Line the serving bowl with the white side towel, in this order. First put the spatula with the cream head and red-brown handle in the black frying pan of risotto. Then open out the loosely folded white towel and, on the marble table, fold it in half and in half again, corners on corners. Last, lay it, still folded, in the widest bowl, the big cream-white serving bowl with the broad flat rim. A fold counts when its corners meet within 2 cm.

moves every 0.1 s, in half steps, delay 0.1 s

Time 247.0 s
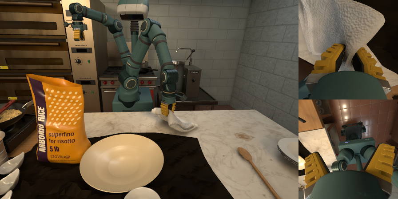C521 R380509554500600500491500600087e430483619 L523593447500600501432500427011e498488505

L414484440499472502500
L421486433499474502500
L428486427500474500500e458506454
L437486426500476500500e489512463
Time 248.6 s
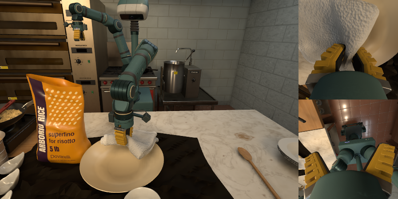C521 R380509554500600500491500600087e430482619 L478593378499600501467501406011e497520459

L477528437
L478530442
L483534450
L487534461
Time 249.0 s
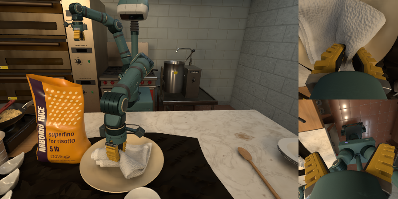C521 R380509554500600500491500600087e430482619 L474599367499600501467501406011e491535448

L489536472
L494532483e498538489
L497524490
L500514496
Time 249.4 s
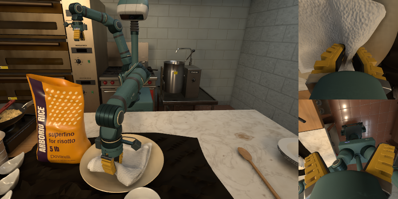C521 R380509554500600500491500600087e430483619 L473606363499600501467501406011e489544444

L498504499498498499500
L500500500
hold
hold
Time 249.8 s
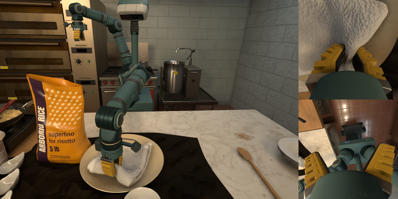C521 R380509554500600500491500600087e430483619 L473606363500600500467500405011e489544444

L500500500499500502534
hold
hold
hold
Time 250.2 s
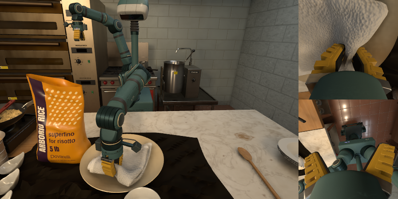C521 R380509554500600500491500600087e430483619 L473606363499600500467500406020e490544444

hold
hold
hold
L499496497
L498488493
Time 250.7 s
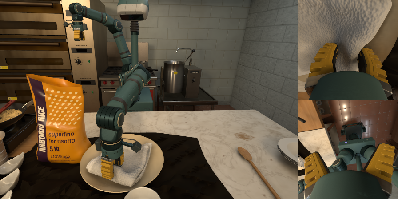C521 R380509554500600500491500600087e430483619 L473606363499600500467500405042e489544444

L495474490
L494460487
L495438490
L500420496
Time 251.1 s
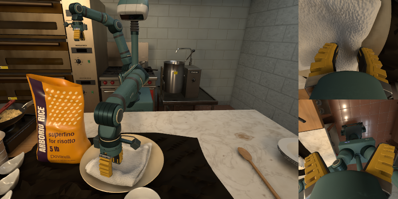C521 R380509554500600500491500600087e430483619 L472597360499600500467500405042e486543444

L510418508
L524426520
L546440537
L564456551
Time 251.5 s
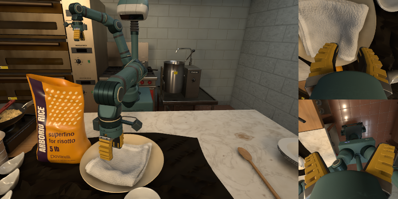C521 R380509554500600500491500600087e430483619 L477581364499600500467499405042e489533448

L574470559
L578474563
L578476563
L577476562
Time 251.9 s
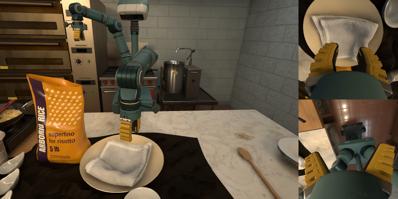C521 R380509554500600500491500600087e430483619 L492575376499600499467499406042e502519462

L578476563
L580476564e522450560
L575476560
L571478556
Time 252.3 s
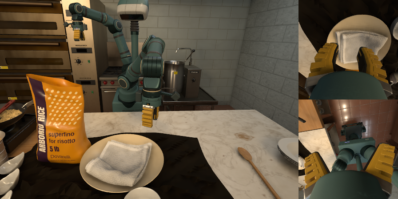C521 R380509554500600500491500600087e430482619 L509570390499600500467499406042e507508476

L556484543
L538488530
L521494517501500498500
hold
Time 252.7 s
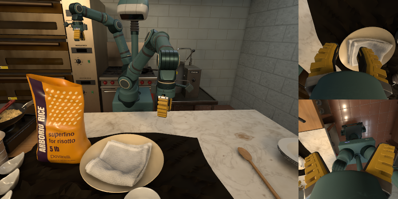C521 R380509554500600500491500600087e430482619 L520567399499600500467499406042e509504482

hold
L492502499500506500500
L481506499500512500500
L466510500500522500500
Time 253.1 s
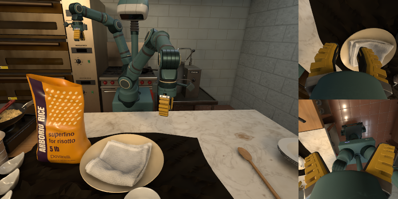C521 R380509554500600500491500600087e430482619 L519567399500600500464499407042e509504482

L454514497500530500500
L449516497500534500500
L445518498500536500500
L442518499500536500500
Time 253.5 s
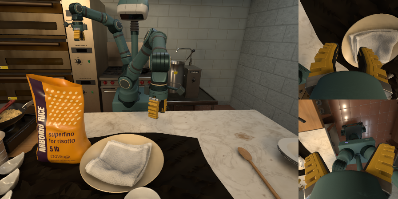C521 R380509554500600500491500600087e430482619 L508570399500600500444499417042e507504481

L442516499500536500500
L445516498500536500500
L443518497500536500500
L442518499502536501500
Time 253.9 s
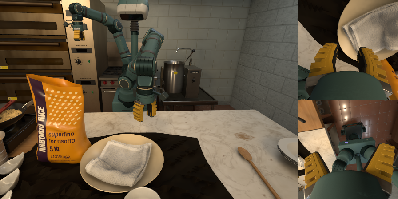C521 R380509554500600500491500600087e430482619 L494575398500600500421500439042e506504479

L445518498500536500500
L445518498500536500500
L445516498500536500500
L445516498500536500500
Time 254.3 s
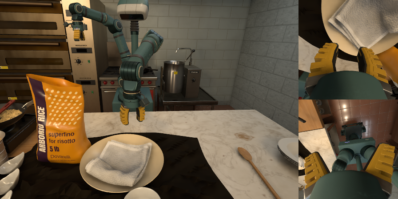C521 R380509554500600500491500600087e430482619 L482579398500600500407500463042e505507475

L449516499500532500500
L464512499500524500500
L477508499499516502500
L489504500
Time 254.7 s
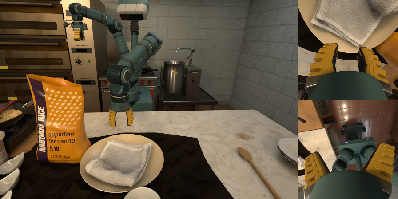C521 R380509554500600500491500600087e430482619 L474581397500600500402500481042e504509472

L496500500500502500500
hold
hold
L497504490500506500478
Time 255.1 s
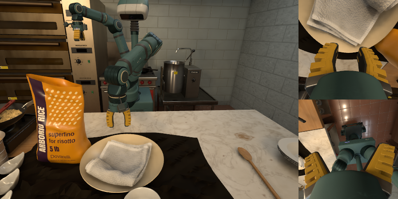C521 R380509554500600500491500600087e430482619 L473581397500600500401500483042e503509472

L494508478500512500500
L485514462500522500500
L478520451500530500500
L475522443500534500500
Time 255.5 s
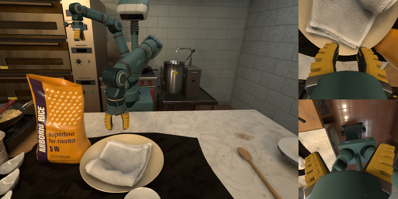C521 R380509554500600500491500600087e430482619 L470583391500600501400500496024e503516465

L476522441498536499500
L476522441498536499500
L478520446498534499500
L484516459498524499500
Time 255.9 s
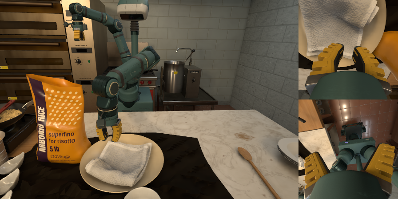C521 R380509554500600500491500600087e430482619 L465589377500600500403500525022e498529454

L489510474500516500500
L494504487
hold
L500500500498500499500
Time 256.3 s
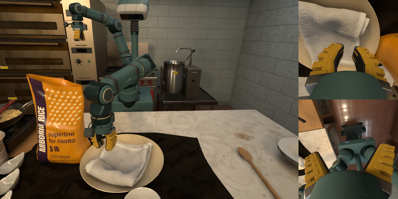C521 R380509554500600500491500600087e430482619 L463590373500600501405500532022e496533451

hold
hold
L501500498500508500534
L499500497500516500500
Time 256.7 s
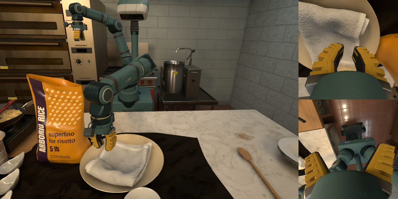C521 R380509554500600500491500600087e430482619 L463590373500600500406500535022e496533451

L498502495500524500500
L498502495500532500500
L498502495500536500500
L498502495500536500500
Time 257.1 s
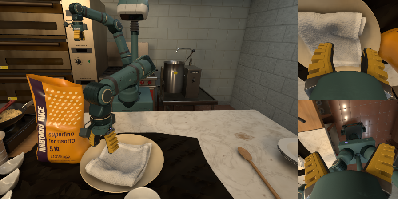C521 R380509554500600500491500600087e430482619 L463591372500600500414500552057e495535450

L497504492500536500500
L497504492500536500500
L496502494500534500500
L498502495500536500500
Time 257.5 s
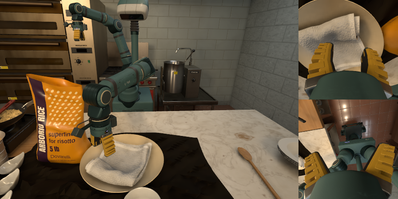C521 R380509554500600500491500600087e430482619 L462591371500600500432500573057e495537448

L498502493500536500500
L498502493500534500500
L496502494500536500500
L496502494500536500500
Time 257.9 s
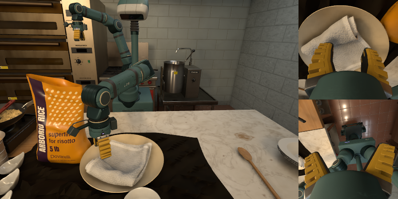C521 R380509554500600500491500600087e430482619 L462592369500600500457500590057e494539447

L498502493500536500500
L498504493500534500500
L496504494500534500500
L496502494500534500500
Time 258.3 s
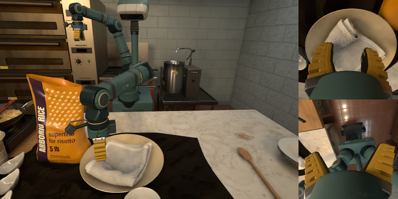C521 R380509554500600500491500600087e430482619 L461592368500600500480500598057e493542446

L498502493500536500500
L498504493500534500500
L498508495500528500500
L497514497500522500500
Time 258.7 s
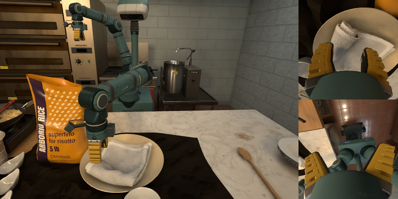C521 R380509554500600500491500600087e430482619 L461593367500600500508500600057e492544445

L499524497499512502500
L500532500499504502500
L500536500
L500534500
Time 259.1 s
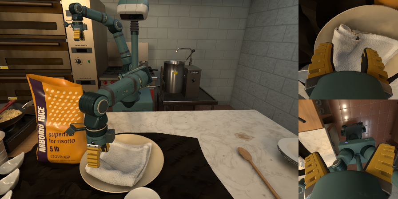C521 R380509554500600500491500600087e430482619 L460600366499600500514500599057e493547444

L500526500
L500518500
L500510500
L500504500
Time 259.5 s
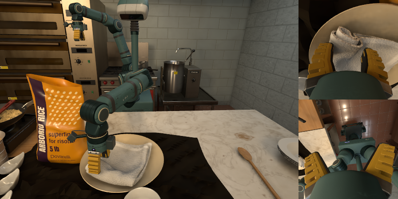C521 R380509554500600500491500600087e430482619 L460604366499600500514500599057e493549444

hold
L500500500500500500480
hold
hold
hold
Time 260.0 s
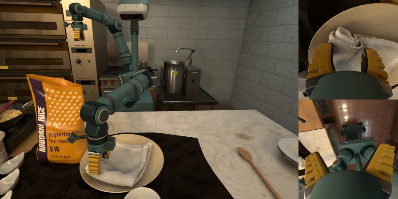C521 R380509554500600500491500600087e430482619 L460604366499600500514500599046e493549444

hold
hold
L500500500500500500490
L500500500500500500490
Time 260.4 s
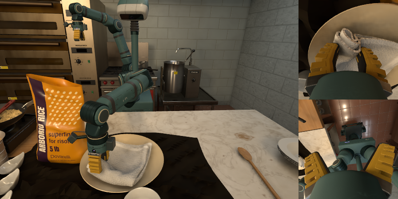C521 R380509554500600500491500600087e430482619 L460604366499600500514500599031e493549444

L500500500500500500490
L500500500500500500490
L500500500500500500495
hold
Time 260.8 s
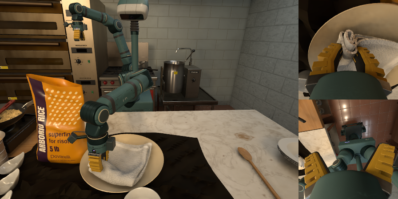C521 R380509554500600500491500600087e430482619 L460604366499600500514500599020e493549444

hold
hold
L500500500500500500490
L500500500500500500490
L500500500500500500494
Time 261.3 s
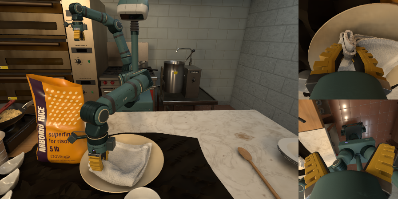C521 R380509554500600500491500600087e430482619 L460604366499600500514500599012e493549444

L500500500500500500494
hold
hold
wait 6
L500492500492500499500
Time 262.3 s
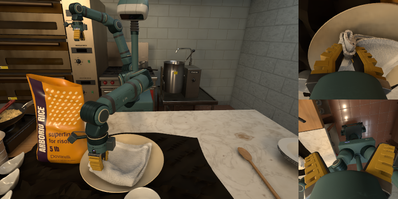C521 R380509554500600500491500600087e430482619 L460604366499600500514500599011e493549444

L499486497482500502500
L501478498473500502500
L501472498468500505500
L499468497466500506500
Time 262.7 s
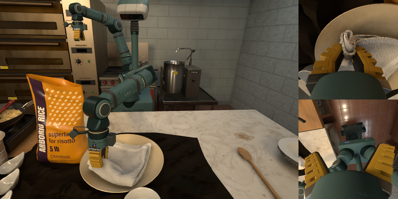C521 R380509554500600500491500600087e430482619 L460599366498598478514522597011e500542449

L500470496466500506500
L499476497471500504500
L499482497480500503500
L498490499489502502500
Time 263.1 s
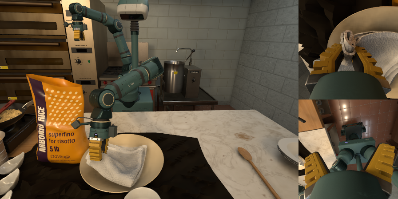C521 R380509554500600500491500600087e430482619 L460594365495592460513540591011e506535455

hold
L501500498499500502500
hold
hold
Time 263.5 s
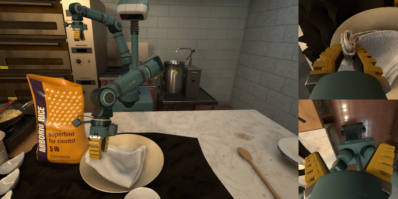C521 R380509554500600500491500600087e430482619 L460594365494591460513541590011e507535455

L499500502500500500540
L500500500500500500540
L500500500500500500540
L500500500500500500540
L500500500498500499540
L500500500498500499525
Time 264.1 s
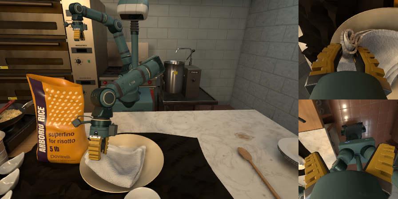C521 R380509554500600500491500600087e430482619 L460594365494591459513541590049e507534455

hold
hold
hold
L501494503
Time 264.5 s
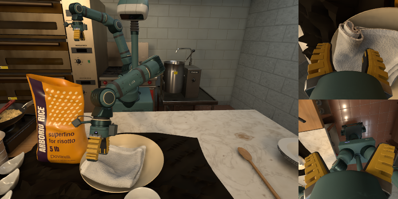C521 R380509554500600500491500600087e430482619 L460594365495591459513541590061e507534455

L502486507
L503480514506500500500
L508476523513500499500
L515480527523500496500
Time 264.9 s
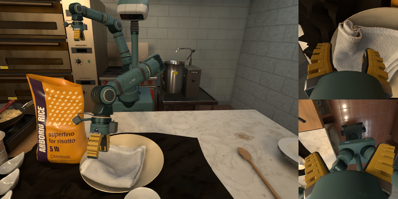C521 R380509554500600500491500600087e430482619 L461590368495593463513537592062e507532457

L517486533530498495500
L514492529529498496500
L510496523524500499500
L507498516518500498500
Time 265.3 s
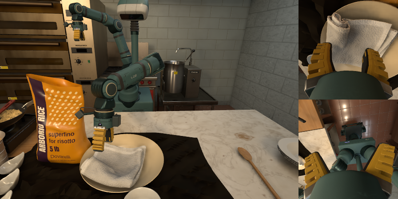C521 R380509554500600500491500600087e430482619 L464588374497598483513517598062e506532456

L504498506
hold
L500500500
hold
L502502507503502499500
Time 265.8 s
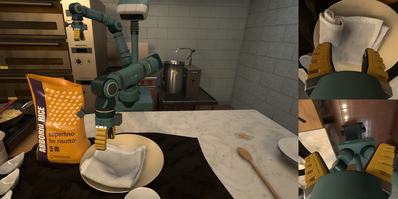C521 R380509554500600500491500600087e430482619 L464588375498599486513514598062e506532456

L505504521507502498500
L510508540511504498500
L514512557516506498484
L512518563516504498500
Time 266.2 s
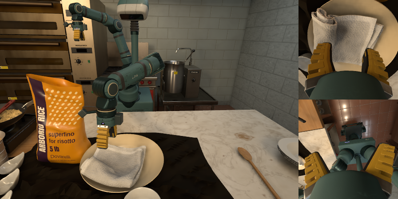C521 R380509554500600500491500600087e430482619 L466589382499600493516507598062e509530459

L507522559511502498500
L503520546
L501514530
L500508517
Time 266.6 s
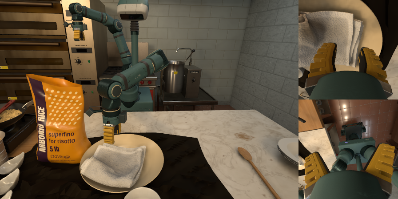C521 R380509554500600500491500600087e430482619 L467594394500600499517501598047e513527463

hold
hold
L501502498502500501500
L498510495504498500500
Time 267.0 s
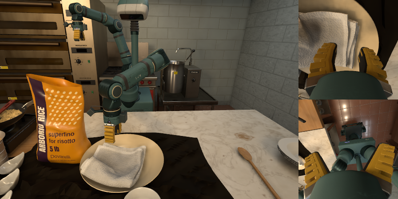C521 R380509554500600500491500600087e430482619 L467594394500600500518500598047e513528463

L494522489509498499500
L488536482514496497500
L487544478517494496500
L488538480514494497500
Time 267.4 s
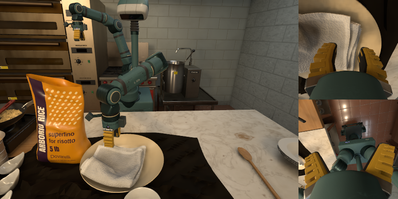C521 R380509554500600500491500600087e430482619 L465601391501600509514490599047e508535456

L494526487509496499500
L498514495504498500500
L499504497
hold
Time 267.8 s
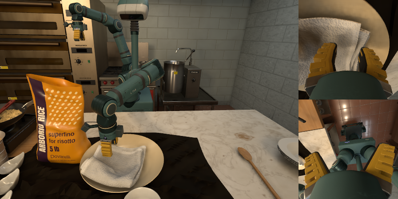C521 R380509554500600500491500600087e430482619 L464605389501599514512486598047e506539453

L500500500
hold
L500504500
L500508500
L500512500
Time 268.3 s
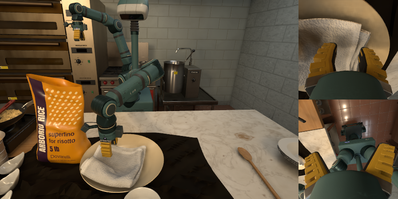C521 R380509554500600500491500600087e430482619 L464606389502599514512486598047e506539453

L500512500
L500512500
L500510500
L500510500
